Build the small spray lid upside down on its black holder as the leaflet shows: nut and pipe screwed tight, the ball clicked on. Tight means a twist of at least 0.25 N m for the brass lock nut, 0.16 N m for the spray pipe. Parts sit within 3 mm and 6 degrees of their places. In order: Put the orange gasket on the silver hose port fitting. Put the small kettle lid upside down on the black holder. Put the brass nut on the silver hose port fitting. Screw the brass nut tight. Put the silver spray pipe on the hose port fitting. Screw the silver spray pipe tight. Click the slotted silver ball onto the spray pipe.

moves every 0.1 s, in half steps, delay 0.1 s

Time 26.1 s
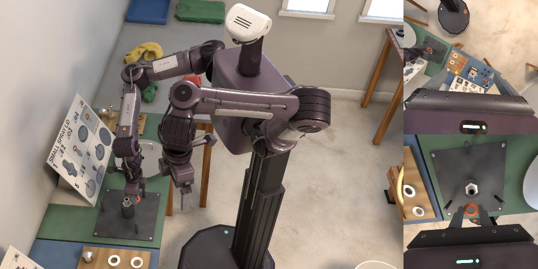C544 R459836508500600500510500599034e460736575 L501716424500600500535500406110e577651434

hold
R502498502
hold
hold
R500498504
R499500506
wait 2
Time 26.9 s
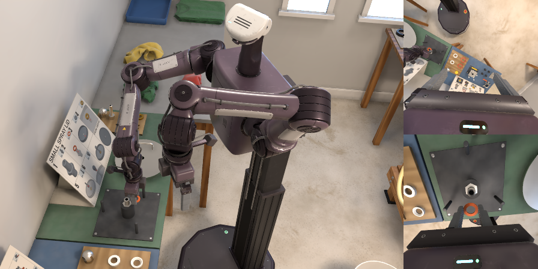C544 R459836508500600500510500599034e460736575 L501716424500600500535500406110e577651434

hold
R502498500 B500500499
R502498496500498500500 B500500497
R505498492500496500500 B500500494
R505498486500496500500 B500500490
R506500482500496502500 B501499487
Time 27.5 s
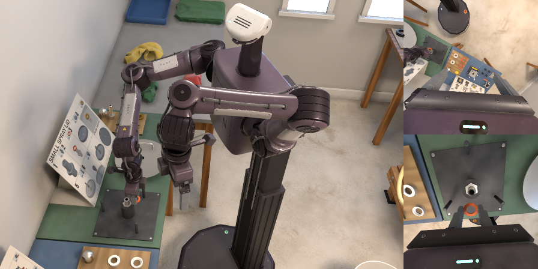C544 R459836508500600500510500599034e461736575 L499716425500600500533500406110e575651434

R508500479500494502500 B501499485
R510500477500492500500 B501500483
R510498475500492500500 B501500480
R513498471498492500500 B501499479
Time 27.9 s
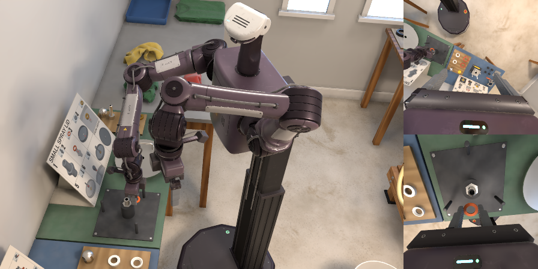C544 R459836508500600501510500599034e463737574 L493716429500600500528500404110e569651434

R513498469498492500500 B501499479
R513498471500492500500 B501499479
R511498471500492500500 B501499479
R511498471500492500500 B500500479
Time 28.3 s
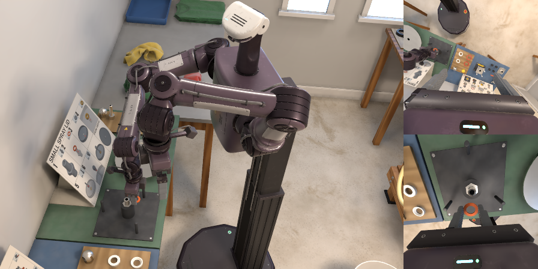C544 R459836508500600500510500599034e466737575 L487716434500600500523500403110e562651434

R511498473500492500500 B500500481
R512498477500492500500 B501499483
R510498481500494502500 B501499485
R507500485500496502500 B501500487
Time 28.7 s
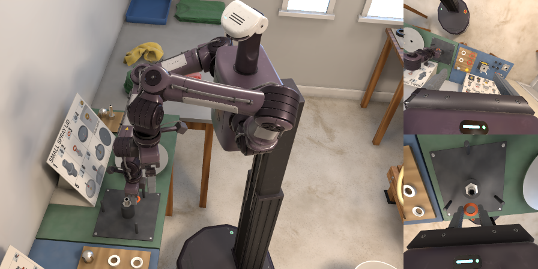C544 R459836508500600500510500600034e469737575 L481716438500600500517500401110e557651435

R505500488498496500500 B500500491
R505498492 B500500494
hold
hold
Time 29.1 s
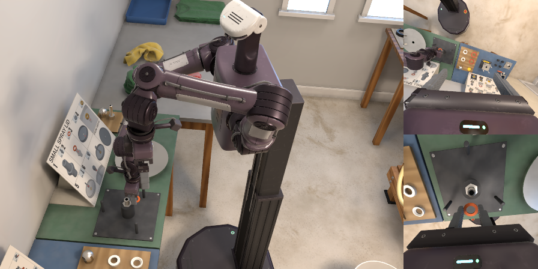C544 R459836508500600500510500599034e470737575 L478716441500600500514500401110e554651435

hold
hold
hold
hold
hold
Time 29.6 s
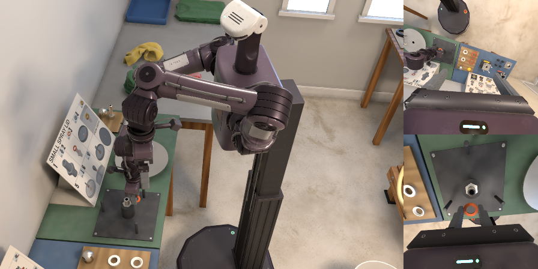C544 R459836508500600500510500599034e470737575 L478716441500600500514500401110e554651435

hold
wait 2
R489500505
R475500508
R465502513
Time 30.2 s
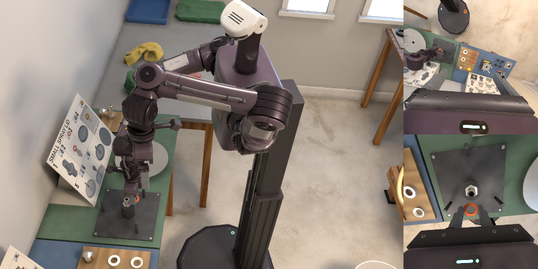C544 R456836508500600500510500599034e470737575 L478716441500600500514500401110e554651435

R463504513
R473506511
R485508507
R496512504
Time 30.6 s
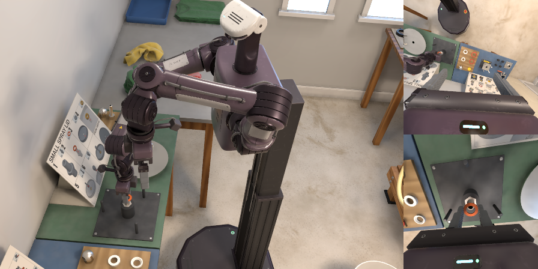C544 R449839510500600500510500599034e470737574 L478716441500600500514500401110e554651435

R502516502
R502522502
R502528502
R502528502
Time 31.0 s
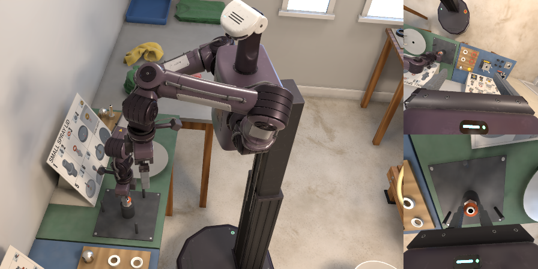C544 R450844510500600500510500599034e471740572 L478716441500600500514500401110e554651435

R502522502
R502512502
hold
hold
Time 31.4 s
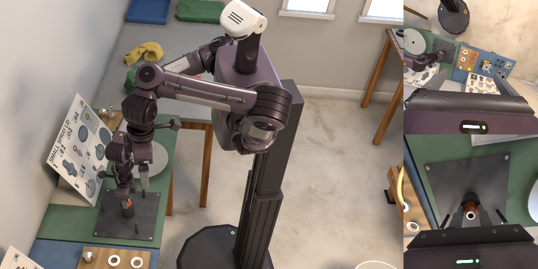C544 R449846510500600500510500599034e472741571 L478716441500600500514500401110e554651435

hold
hold
R504500502500500500515
R504500502500500500513
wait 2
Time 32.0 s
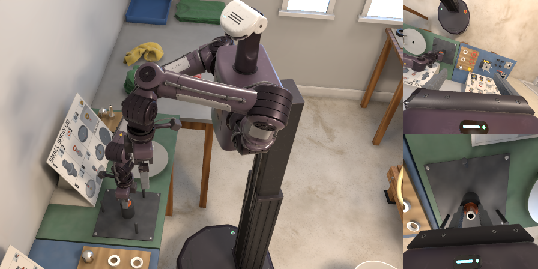C544 R450846510500600500510500599034e472741571 L478716441500600500514500401110e554651435

hold
R502498502
R502488502
R502472502
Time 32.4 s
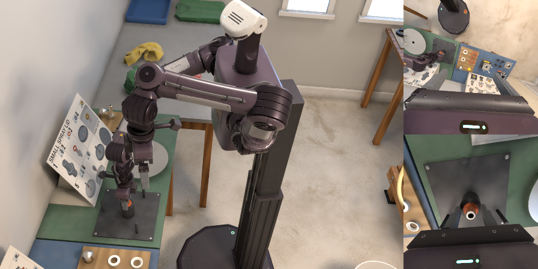C544 R450846510500600500510500599047e472741572 L478716441500600500514500401110e554651435

R501458510500500502489
R504450522500500504500
R508458547501500510500
R513482578502500520500
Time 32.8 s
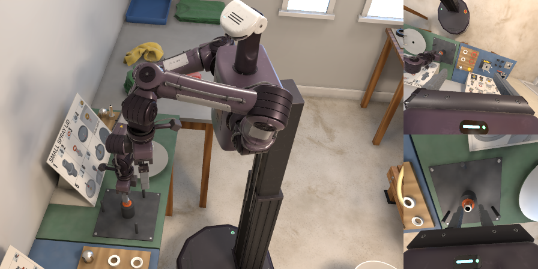C544 R450836515495600500510500599036e469736581 L478716441500600500514500401110e555651435

R515498598504500526500
R515504602504500526500
R515504602504500526500e506484581
R519506600504500526500
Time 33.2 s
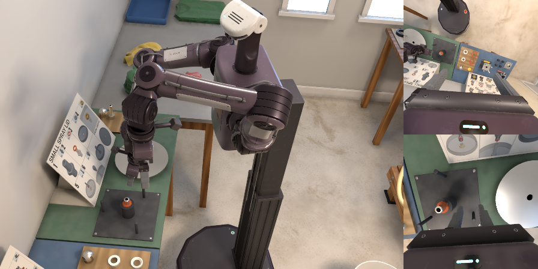C544 R453837537475597502510500599036e469734601 L478716441500600500514500401110e554651435

R517506598501500528500
R517506598503500528500
R515502598504500526500
R511502595502500526500
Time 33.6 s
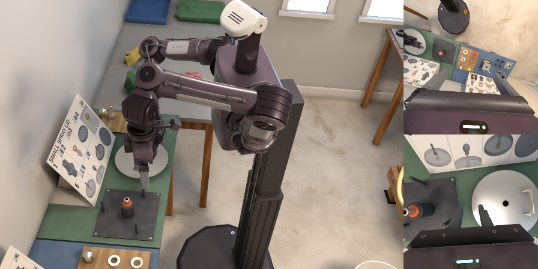C544 R456838559455589504510500599036e475731619 L478716441500600500514500401110e554651435

R510500583502500524500e532480563
R510500563502500518500e519478538
R509502549503500514500e501474512
R506502543501500514500e505480515
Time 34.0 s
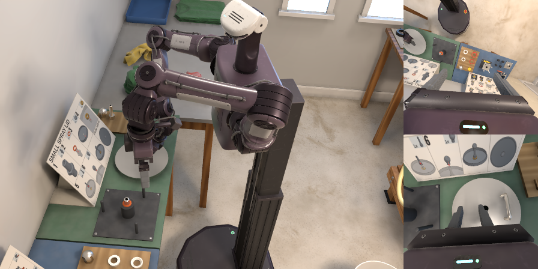C544 R458838575441581506510500600036e479726628 L478716441500600500514500401110e554651435

R506502539499500514500e534508543
R508500541501500512500e556528562
R510500547501500512500e559538554
R508500545501500514500e549536537
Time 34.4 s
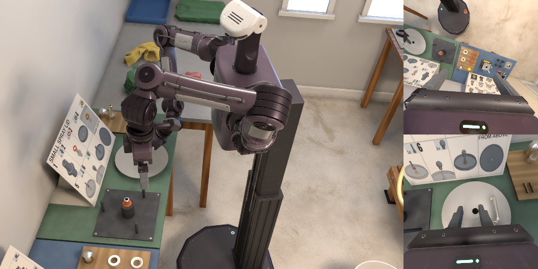C544 R459839584435576507510500599036e489730639 L478716441500600500514500401110e554651435

R508500543501498514500e536528523
R508506545500498516500e527530513
R508514559502500518500e528538507
R507518553502500516500e524536502
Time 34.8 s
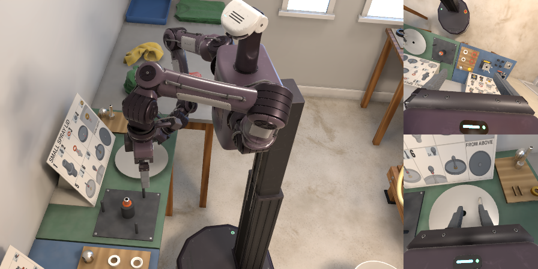C544 R461841595427568507510500600036e497737643 L478716441500600500514500401110e554651435

R505520529501500510500e512528497
R505518511499500506500e507522495
R504510502e508514499
R502504500e508506503
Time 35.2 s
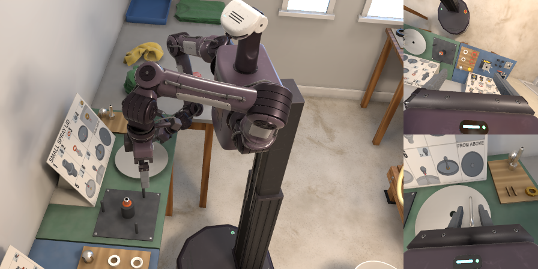C544 R462844600424564507510500600036e499742643 L478715441500600500514500401110e554651435

Re510504505
hold
hold
hold
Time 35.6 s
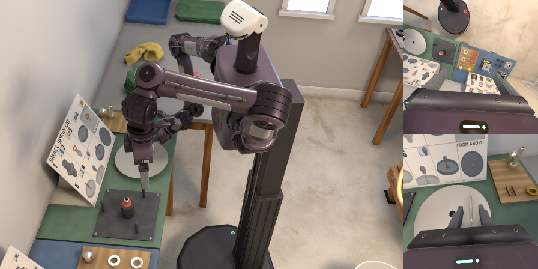C544 R462845599424564507510500600036e500743643 L478716441500600500514500401110e554651435

hold
hold
R502500498
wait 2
R504498498
hold
R498502500e506502503
R488510501e512504505
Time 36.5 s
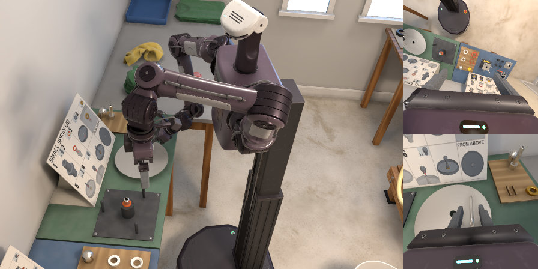C544 R462845599424564507510500600036e501743643 L478716441500600500514500401110e554651435

R478518504e514508505
R467526507e512510503
R463530507e508514499
R463530505e507516495
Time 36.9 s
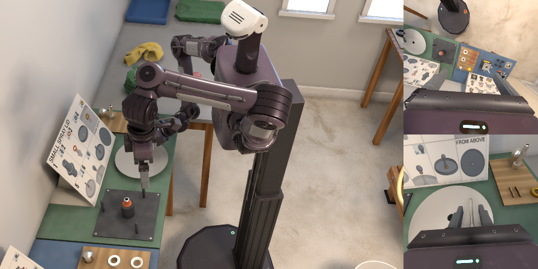C544 R455850600424564507510500600036e503746644 L478716441500600500514500401110e554651435

R470526503e505514494
R480518502
R490510499
R496502500
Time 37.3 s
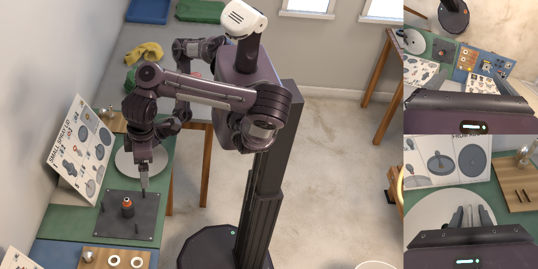C544 R449855601424564507510500600036e504749642 L478716441500600500514500401110e554651435

R500500500
hold
hold
R502498500500500500464
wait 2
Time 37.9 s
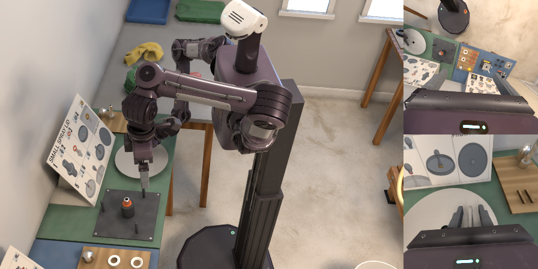C544 R448856601424564507510500600036e504748642 L478716441500600500514500401110e554651435

hold
hold
hold
hold
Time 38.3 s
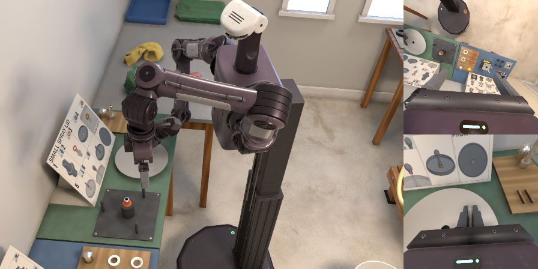C544 R449856601424564507510500600010e504748642 L478716441500600500514500401110e554651435

hold
R502496500
R502484500
R502470500
R502456498
R504446496
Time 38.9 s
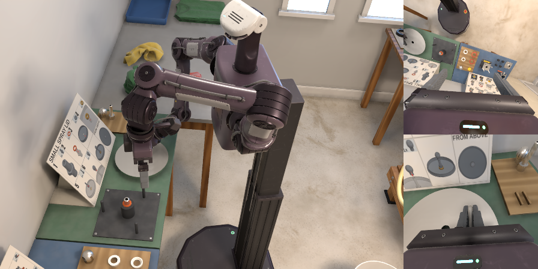C544 R449852601424564508510499600010e505745645 L478716441500600500514500401110e554651435

R504452496
R504466498
R500480498
hold
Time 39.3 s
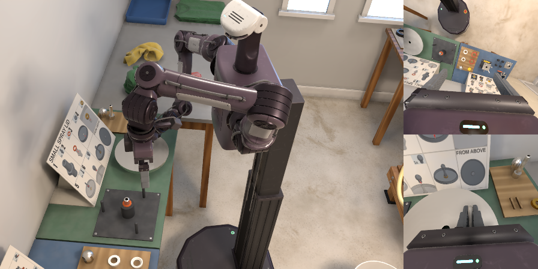C544 R449843601424564508510499600010e506741648 L478715441500600500514500401110e554651435

hold
R504496498
hold
hold
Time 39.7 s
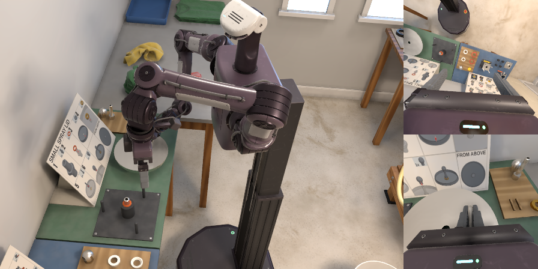C544 R448843601424564508510499600010e506741648 L478716441500600500514500401110e554651435

R504496498496500500500
hold
L504498496502500502500
L507494493504498504500
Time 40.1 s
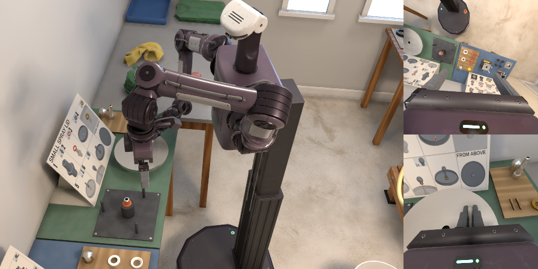C544 R449843601424564507510500600010e507741648 L478715441500600500514500401110e555651434

L511492489506498505500
L513490487507498507500
L513488487511496509500
L513488485513496511500e530516481
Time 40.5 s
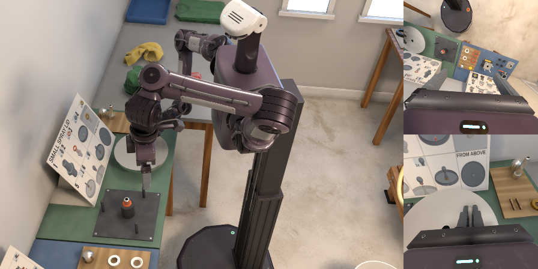C544 R449843601424564507510500600010e507741648 L480714439495600505516506401110e560654431

L513486485513496513500e534518479
L515486485515496513500e535526473
L515486487519498516500e537532469
L515488489521500516500e537538467
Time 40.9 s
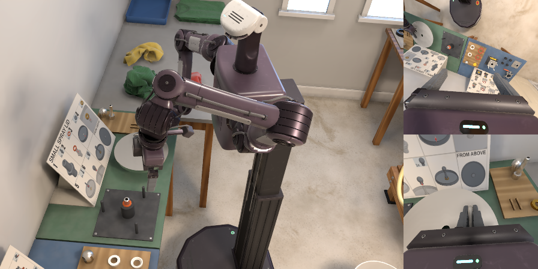C544 R449843601424564507510500600010e507741648 L482711436485597516518519403110e569660425

L515488491520500518500e535546465
L513488495522502518500e533554465
L510490501524504518500e529558465
L507490509524508520500e524564462
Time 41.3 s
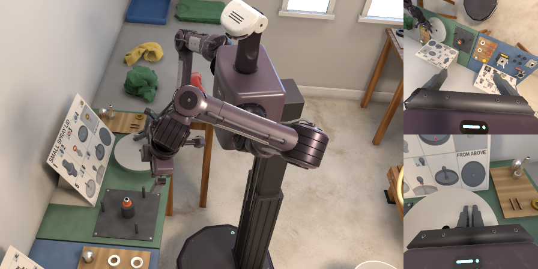C544 R449843601424564507510500600010e507741648 L484708435472590533513537408110e577672417

L504488516526512523500e518572461
L502488524526514523500e507574465
L499486532526516523500e499574468
L496480540526520523500e485578466
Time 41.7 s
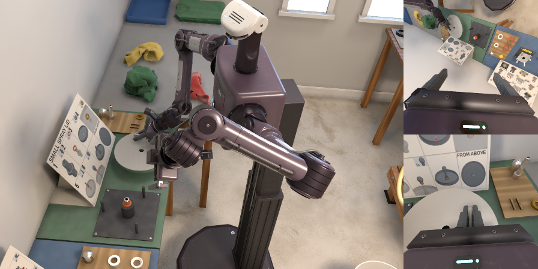C544 R449843601424564507510500600010e507741648 L484706439461576553496556417110e580689409

L495476550524524522500e471574469
L493478558522526522500
L477494554520522518500
L455512550517516510500e427562481
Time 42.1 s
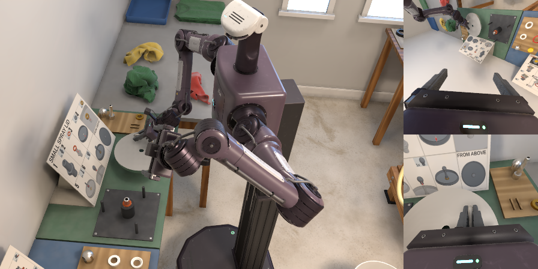C544 R449843601424564507510500600010e507741648 L482701450461557572471567432110e572705402

L442524557514514503500e409560485
L443534569512514497500e404550491
L454538584509516489500e403534501
L467544595504518482500e401520509
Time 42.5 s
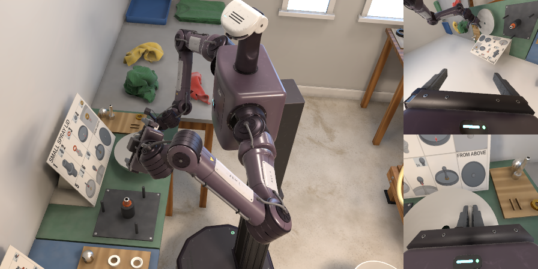C544 R448843601424564507510500600010e507741648 L469708464471549582464574443110e551716401

L476542602498520484500e402506517
L482544605491520485500e401494523
L490546606485520485500e403480529
L497548600479518486500e406472535
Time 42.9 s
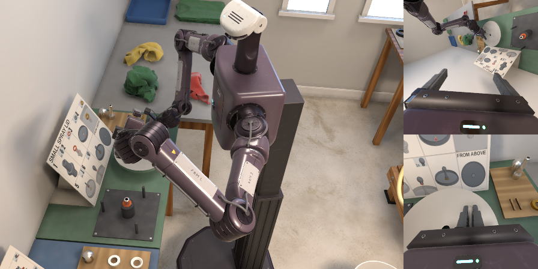C544 R449843601424564507510500600010e507741648 L463718487491555583466577446110e530715405

L502550591475516490500e416464542
L506554581471514491500e423458545
L512556567468514495500e433452550
L513556553466512497500e441446555
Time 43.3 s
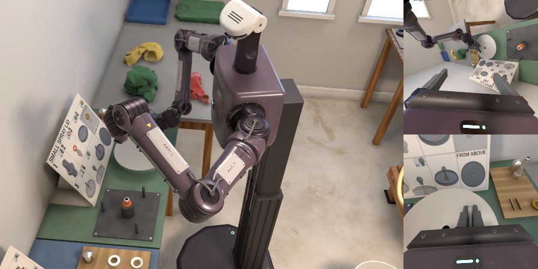C544 R449843601424564507510500600010e507741648 L462731507506571570464567435110e513705415

L510556539464508499500e451442554
L508554525464506501500e459444554
L505550513464504503500e467444555
L500546500463502505500e473446554
